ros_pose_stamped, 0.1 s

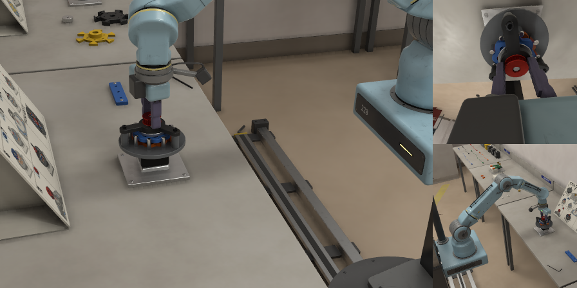R 676 44 115, 0 -1 -100, 16 -99 1, 35. Base. Camera 921 1213 743, -26 -83 -49, -96 29 2
pose: {position: {x: 0.6758, y: 0.0445, z: 0.1145}, orientation: {x: 0.997, y: 0.082, z: 0.000, w: 0.006}}
gripper: {position: 0.0348}
base: {forward: 0.0000, left: 0.0000, turn_left: 0.000}

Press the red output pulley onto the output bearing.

pose: {position: {x: 0.6761, y: 0.0454, z: 0.1133}, orientation: {x: 0.997, y: 0.082, z: -0.001, w: 0.005}}
gripper: {position: 0.0262}
